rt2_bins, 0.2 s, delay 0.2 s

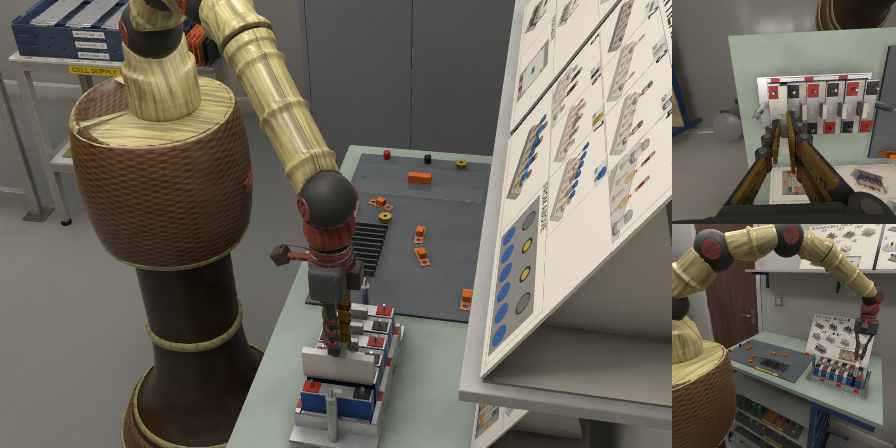R 508 -599 187, 0 0 -100, 6 100 0, 9. Base. Camera 707 -1544 1136, -16 79 -59, 99 16 -4

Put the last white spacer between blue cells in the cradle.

0 128 128 114 128 128 128 255 128 128 128
